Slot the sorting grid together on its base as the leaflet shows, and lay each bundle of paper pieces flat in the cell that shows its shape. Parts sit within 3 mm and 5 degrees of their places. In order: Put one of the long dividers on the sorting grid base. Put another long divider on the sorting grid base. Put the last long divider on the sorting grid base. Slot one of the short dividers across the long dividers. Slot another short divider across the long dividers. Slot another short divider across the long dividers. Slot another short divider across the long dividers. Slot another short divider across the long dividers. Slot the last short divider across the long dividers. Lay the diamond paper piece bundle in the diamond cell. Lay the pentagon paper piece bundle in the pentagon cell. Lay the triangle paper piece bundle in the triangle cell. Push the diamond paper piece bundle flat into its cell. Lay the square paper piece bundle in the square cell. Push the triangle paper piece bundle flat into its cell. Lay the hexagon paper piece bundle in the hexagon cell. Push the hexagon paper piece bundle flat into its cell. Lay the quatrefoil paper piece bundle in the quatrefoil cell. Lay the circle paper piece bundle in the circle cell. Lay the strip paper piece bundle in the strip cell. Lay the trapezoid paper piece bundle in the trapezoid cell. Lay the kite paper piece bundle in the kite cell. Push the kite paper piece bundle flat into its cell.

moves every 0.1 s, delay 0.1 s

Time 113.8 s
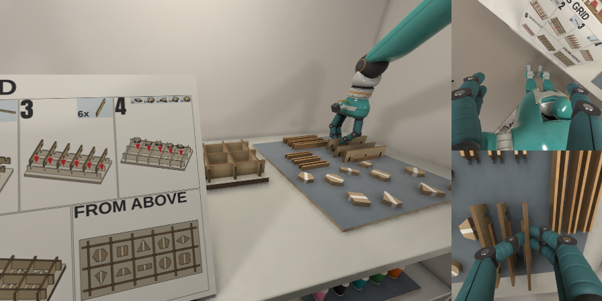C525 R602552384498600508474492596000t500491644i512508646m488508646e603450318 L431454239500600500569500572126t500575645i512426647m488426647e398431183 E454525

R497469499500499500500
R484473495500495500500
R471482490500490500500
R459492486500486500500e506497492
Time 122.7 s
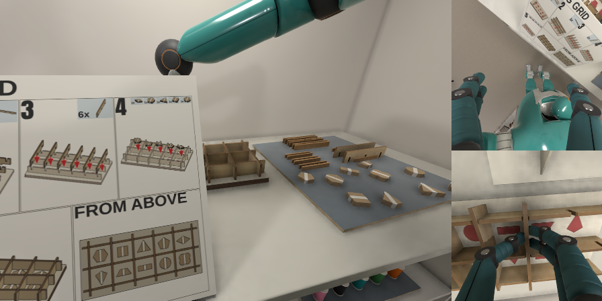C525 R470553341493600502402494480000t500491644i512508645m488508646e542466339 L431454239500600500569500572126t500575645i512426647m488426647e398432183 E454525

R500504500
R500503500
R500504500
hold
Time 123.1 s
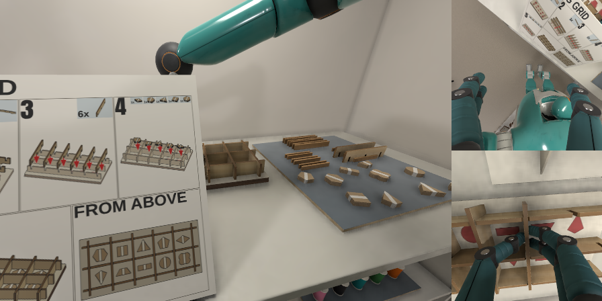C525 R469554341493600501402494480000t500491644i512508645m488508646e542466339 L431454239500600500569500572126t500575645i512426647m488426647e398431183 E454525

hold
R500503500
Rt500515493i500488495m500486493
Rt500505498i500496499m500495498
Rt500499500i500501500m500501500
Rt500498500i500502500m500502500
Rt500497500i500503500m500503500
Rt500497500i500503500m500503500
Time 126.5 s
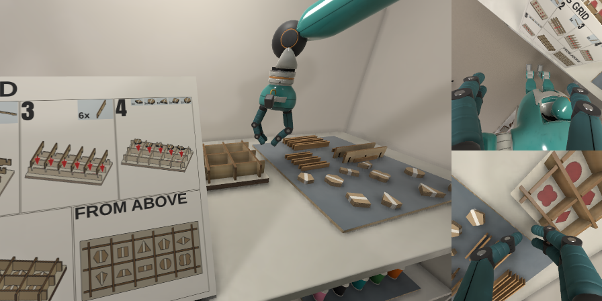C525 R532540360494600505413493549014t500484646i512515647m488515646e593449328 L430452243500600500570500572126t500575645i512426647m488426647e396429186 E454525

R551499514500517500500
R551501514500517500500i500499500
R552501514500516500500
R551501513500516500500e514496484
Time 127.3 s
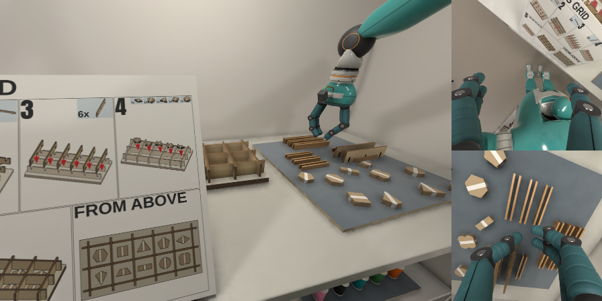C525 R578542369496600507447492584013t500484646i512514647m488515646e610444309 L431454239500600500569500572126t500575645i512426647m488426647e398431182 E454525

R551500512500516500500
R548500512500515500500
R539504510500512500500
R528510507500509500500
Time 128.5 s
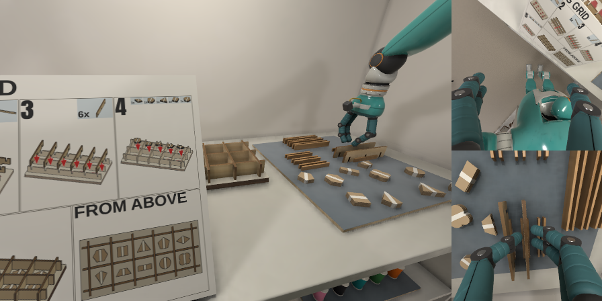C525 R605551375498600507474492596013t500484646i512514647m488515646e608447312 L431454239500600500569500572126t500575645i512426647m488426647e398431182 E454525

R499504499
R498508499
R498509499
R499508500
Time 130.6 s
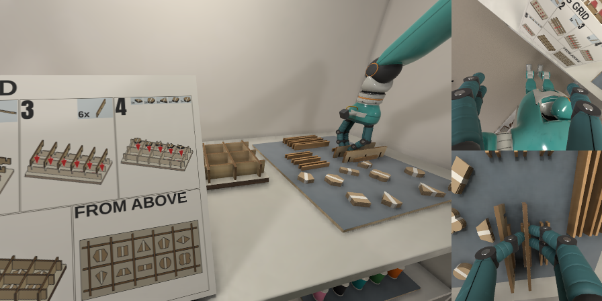C525 R604556375498600507474492596003t500489646i512510647m488509647e606449315 L431454239500600500569500572126t500575645i512426647m488426647e398431182 E454525

Rt500524486i500481490m500483490
Rt500523487m500483491
hold
Ri500481491
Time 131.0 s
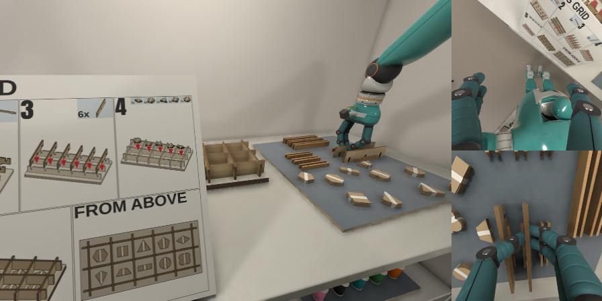C525 R604556375498600507474493596000t500492645i512509646m488509646e606449315 L431454239500600500569500572126t500575645i512426647m488426647e398431182 E454525

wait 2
R500494500
R500489500
R500485499
R500482499
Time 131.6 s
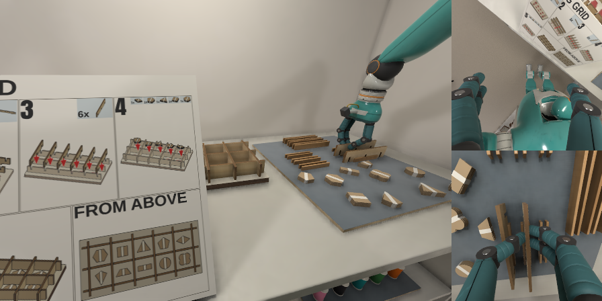C525 R605554375498600507474492596000t500492645i512509646m488509646e607448313 L431454239500600500569500572126t500575645i512426647m488426647e398431182 E454525

R501475500
R498471500500499500500
R487475497500496500500e510495486
R474481494500493500500
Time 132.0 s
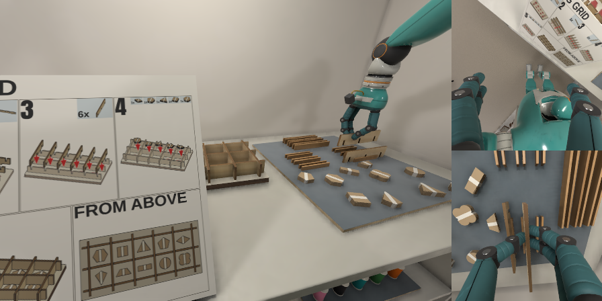C525 R604544375498600507473492596000t500492645i512509646m488509646e610444308 L431454239500600500569500572126t500575645i512426647m488426647e398431182 E454525

R461490491500489500500
R453498490500487500500
R449500489500486500500
R449500488500485500500
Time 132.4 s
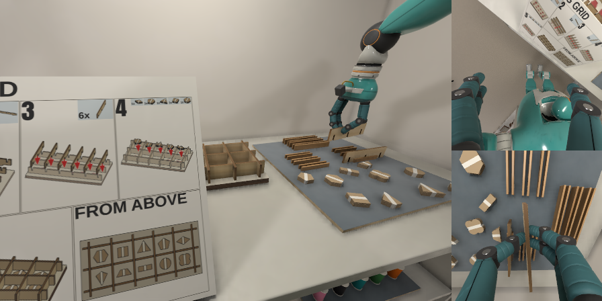C525 R585537374497600507458492590000t500492645i512509646m488509646e610441309 L430452243500600500570500572126t500575645i512426647m488426647e396429186 E454525

R451501488500485500500
R450501488499486500500
R450500488499486501500
R450499487500485501500
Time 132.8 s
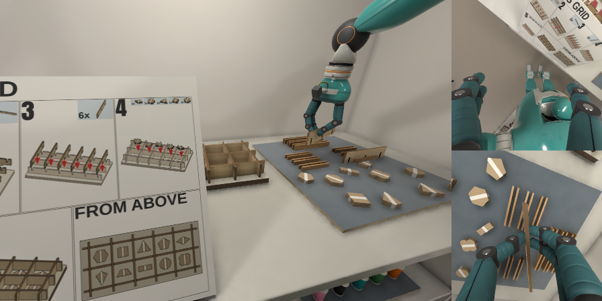C525 R566537369496600506441492580000t500492645i512509646m488509646e607442313 L430452243500600500570500572126t500575645i512426647m488426647e396429186 E454525

R450499486500485500500
R449500486500486500500
R449500487500486501500
R449500488500485501500
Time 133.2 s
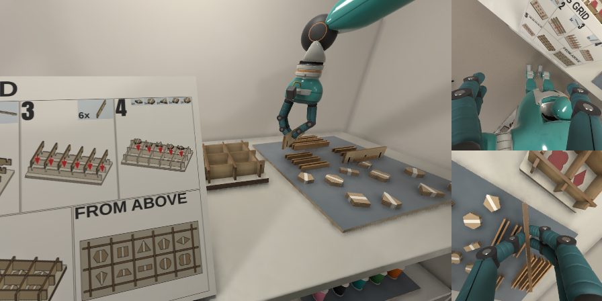C525 R544537363494600505425492565000t500492645i512509646m488509646e601445320 L430452243500600500570500572126t500575645i512426647m488426647e396429186 E454525

R450500488500485500500
R451500488500486500500
R451499488500486500500e469508520
R450499487500486501500e465506519
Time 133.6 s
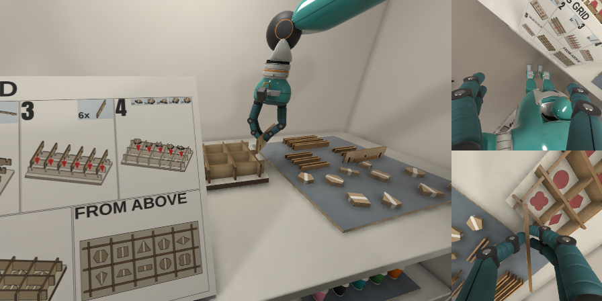C525 R522537358493600504412492547000t500492645i512509646m488509646e590449330 L430452243500600500570500572126t500575645i512426647m488426647e396429186 E454525

R449500488500486501500
R449502488500485500500
R449498488500485500500
R450499487500486500500
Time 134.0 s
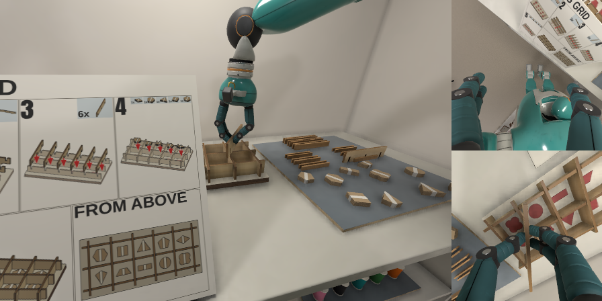C525 R501539349492600502404492527000t500492645i512509646m488509646e575455335 L431454239500600500569500572126t500575645i512426647m488426647e398431183 E454525

R450500487500486501500
R450500487501485501500e455506506
R451500488501485500500e453505503
R451500489500486500500e453507500
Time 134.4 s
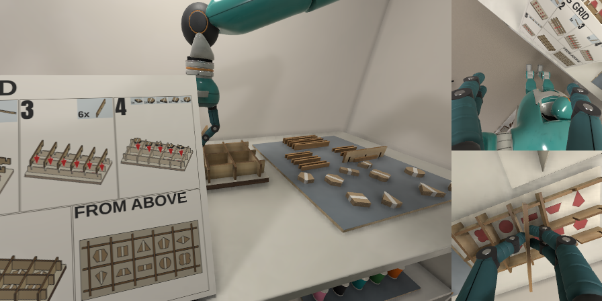C525 R479539343491600500400491505000t500492645i512509646m488509646e555458339 L431454239500600500569500572126t500575645i512426647m488426647e398431183 E454525

R454500490500487501500
R460501490500488501500
R469503492500491500500
R478505495500494500500
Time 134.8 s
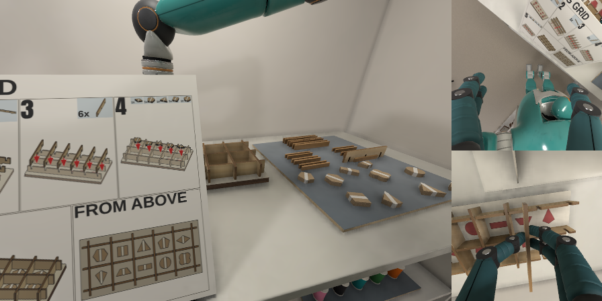C525 R459539339492600498402491485000t500492645i512509646m488509646e537462338 L431454239500600500569500572126t500575645i512426647m488426647e398431183 E454525

R488508498
R496509500501499501500
R500506500
Rt500522488m500482491
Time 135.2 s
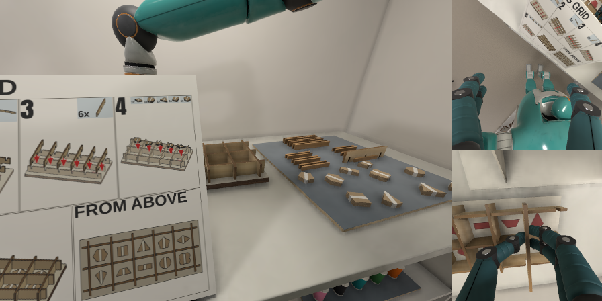C525 R453542337492600498403491479000t500492645i512509646m488509646e530465336 L431454239500600500569500572126t500575645i512426647m488426647e398431183 E454525

R500500500500500500500
hold
hold
R500501501499501500500
R500502501
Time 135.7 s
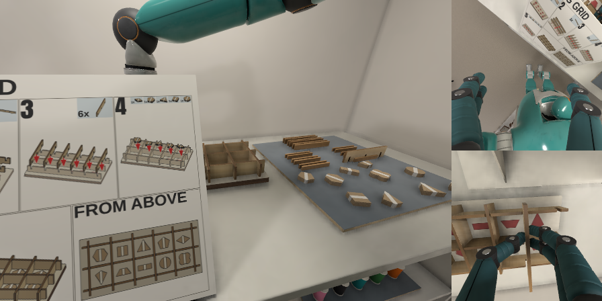C525 R453542337491600498403491479000t500492645i512508646m488509646e530465336 L431454239500600500569500572126t500575645i512426647m488426647e398431182 E454525

R500503501499501499500
R500504500
R500506500
R499507500
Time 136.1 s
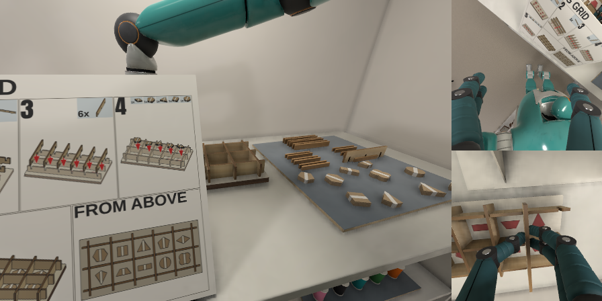C525 R453544337492600497402492480000t500492645i512508646m488509646e530466336 L431454239500600500569500572126t500575645i512426647m488426647e398431182 E454525

R499506500
R500505500
R500505500
R500504500
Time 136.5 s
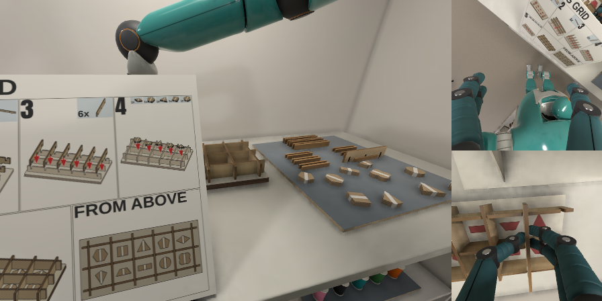C525 R453546337492600497402492480000t500492645i512508646m488509646e529467336 L431454239500600500569500572126t500575645i512426647m488426647e398431182 E454525

R500503500
R500502499
R501501499
hold
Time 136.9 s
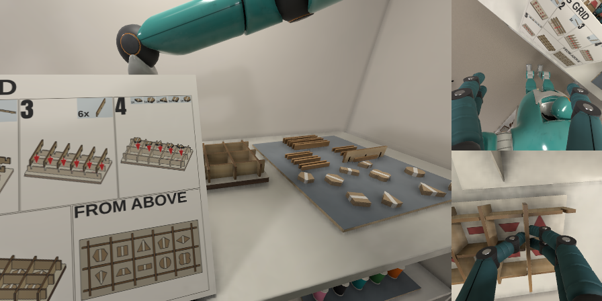C525 R453548337492600497402492480000t500492645i512508646m488509646e529468336 L431454239500600500569500572126t500575645i512426647m488426647e398431182 E454525

hold
hold
R500501501
R500502501500500501500
R500502500
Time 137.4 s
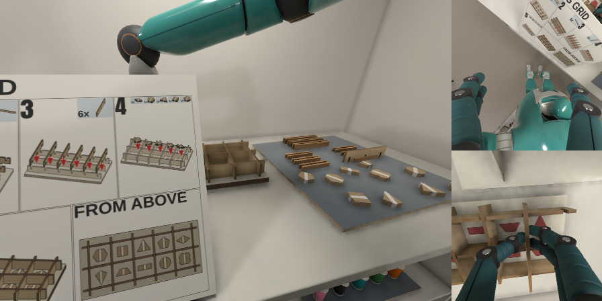C525 R453548337492600497402492480000t500492645i512508646m488509646e529468336 L431454239500600500569500572126t500575645i512426647m488426647e398431182 E454525

R500502500
R500502500
R500502500
R500503500
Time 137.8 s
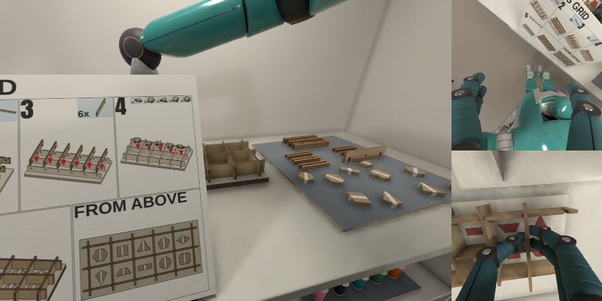C525 R453549337491600497402491480000t500492645i512508646m488509646e530469336 L431454239500600500569500572126t500575645i512426647m488426647e398431183 E454525

R499504500
R499504501
R500504501
R501504500e498499499
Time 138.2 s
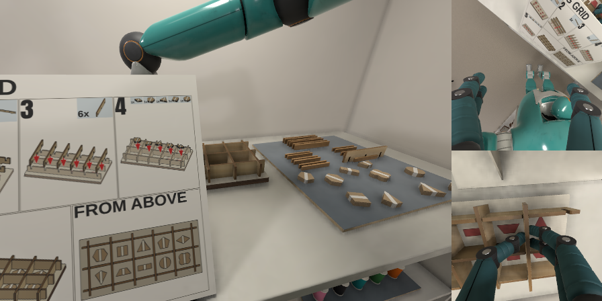C525 R453551338491600497402491480000t500492645i512508646m488509646e529470336 L431454239500600500569500572126t500575645i512426647m488426647e398431183 E454525

R501505500e498499499
R500504500
R501506500
R500504500
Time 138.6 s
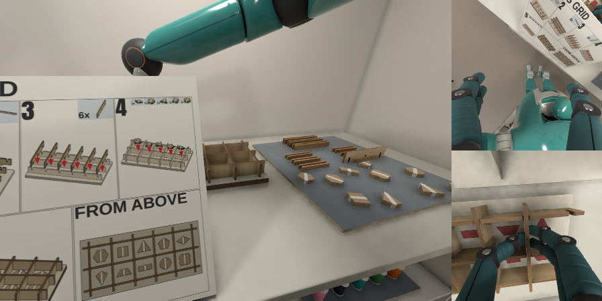C525 R452551341491600497402491481000t500492645i512508646m488509646e528468339 L430452243500600500570500572126t500575645i512426647m488426647e396429186 E454525

R500504500
hold
R500501500
R500501500
hold
Rt500521489i500480490m500481490
hold
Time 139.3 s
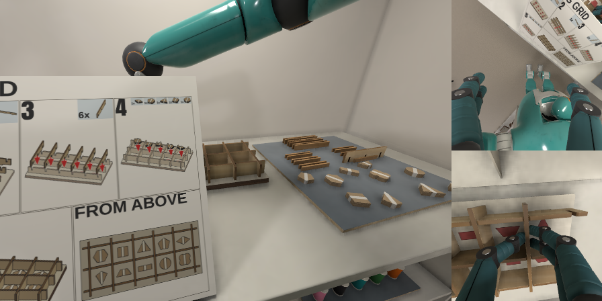C525 R452552341491600497402491481000t500492645i512508646m488509646e528469339 L430452243500600500570500572126t500575645i512426647m488426647e396429186 E454525

hold
R500500500
Rt500516492i500485493m500486493
Rt500506498i500495498m500495498
Rt500499500i500501500m500501500
Rt500498500i500502500m500502500
Rt500497500i500503500m500503500
Rt500496500i500504500m500504500
Rt500495500i500505500m500505500
R499499500i500503500m500503500
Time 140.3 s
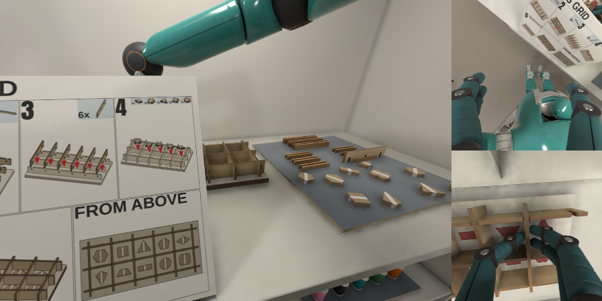C525 R453554338491600497402491480008t500488646i512512647m488512646e529471336 L431454239500600500569500572126t500575645i512426647m488426647e398432182 E454525

Ri500502500
hold
Rt500499500
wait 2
R501494500
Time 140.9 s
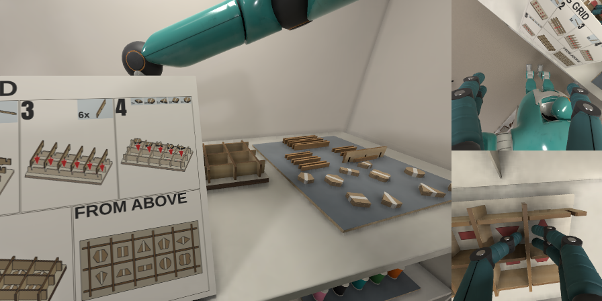C525 R453554338491600497402491480015t500484646i512516647m488515646e529471336 L431454239500600500569500572126t500575645i512426647m488426647e398431182 E454525

R501487500
R501481500
R503480500
R512480502500503500500
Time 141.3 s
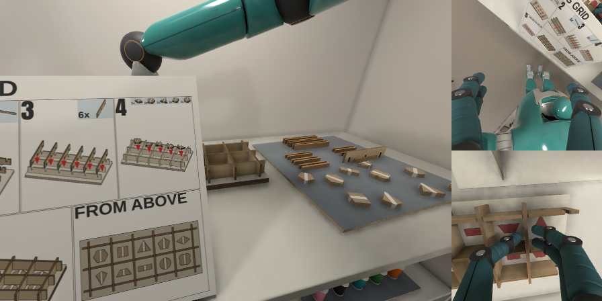C525 R453549338491600497402491480015t500483646i512516647m488515646e530468336 L431454239500600500569500572126t500575645i512426647m488426647e398431182 E454525

R524483505500507499500
R538490508500511499500
R547496508500513500500e544487505
R550500508500514500500e547488502
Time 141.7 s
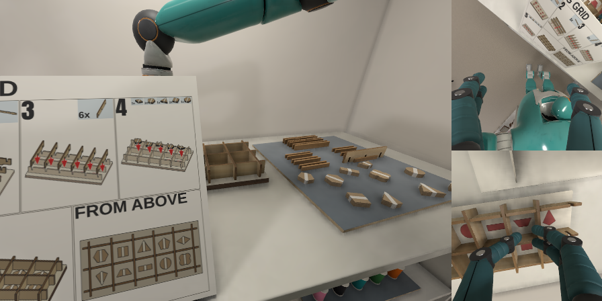C525 R463542340492600498401492490015t500483646i512516647m488515646e540463338 L431454239500600500569500572126t500575645i512426647m488426647e398432182 E454525

R550500508500514500500e546490499
R550500509500514500500e546491496
R551502509499514499500e545492494
R551501509499514499500e544491491
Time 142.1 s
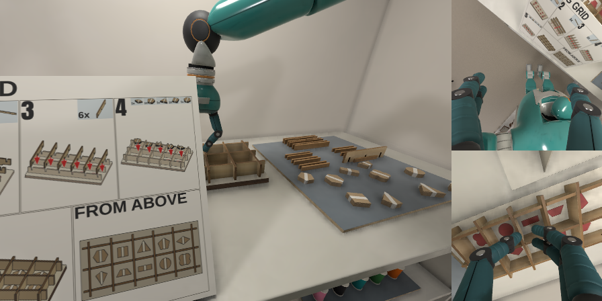C525 R485542343491600501401491511015t500483646i512516647m488515646e561459338 L431454239500600500569500572126t500575645i512426647m488426647e398432182 E454525

R551500508500514499500e544491487
R551498509500514500500e542489484
R551499510500514500500t500501500i500499500
R552503508499514499500m500499500
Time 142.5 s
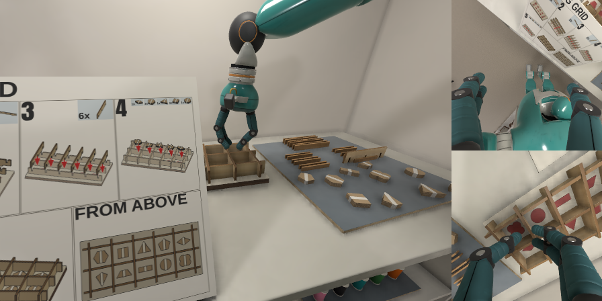C525 R509540351491600502407491535015t500483646i512516647m488515646e583451334 L430452242500600500570500572126t500575645i512426647m488426647e396430186 E454525

R551497509500514500500
R552498509500514500500
R552500510500515499500
R550500510500514499500
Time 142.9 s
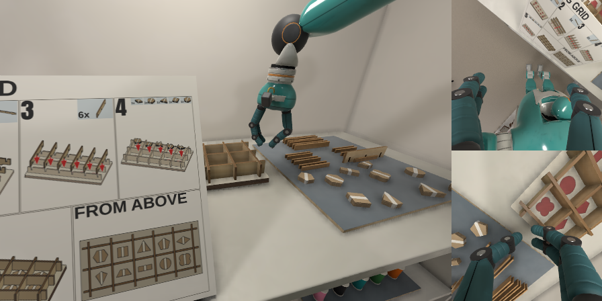C525 R530541351492600504415491551013t500484645i512515647m488515646e596450323 L431454239500600500569500572126t500575645i512426647m488426647e398431182 E454525

R550500511500514499500
R549500510500514500500
R550501510500515500500
R550500510500514500500e516494480
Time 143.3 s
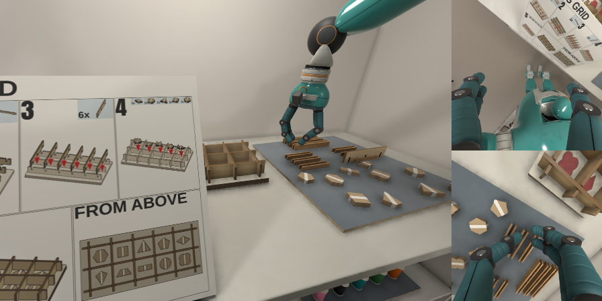C525 R552542356494600505427492568013t500484645i512515647m488514646e606445313 L431454239500600500569500572126t500575645i512426647m488426647e398432182 E454525

R550500509500514499500e514496481
R549500509500514499500
R549501509500514500500
R549500510500514500500
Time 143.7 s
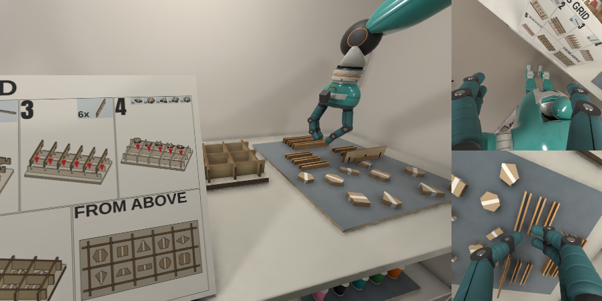C525 R574542360496600506444492582013t500484645i512515647m488514646e612442305 L431454239500600500569500572126t500575645i512426647m488426647e398432183 E454525

R550500509500514499500
R548500509500514499500
R544500508500513500500t500501500i500499500
R536506507500510500500
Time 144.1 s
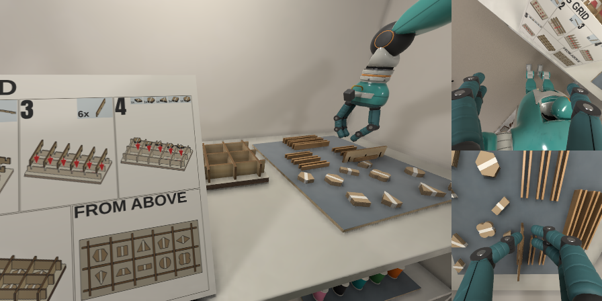C525 R597541365497600507465492593013t500484645i512515647m488514646e615441301 L431454239500600500569500572126t500575645i512426647m488426647e398431182 E454525

R526512505500507499500
R514516503500504499500
R506516502
R501514501
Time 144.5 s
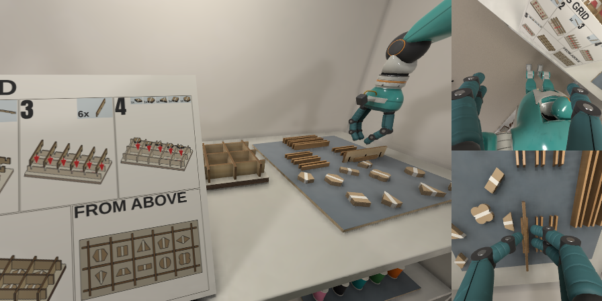C525 R607546367498600507473493596012t500485645i512514647m488514646e614442303 L431454239500600500569500572126t500575645i512426647m488426647e398431182 E454525

R500511500
R499506499
R500502499
hold
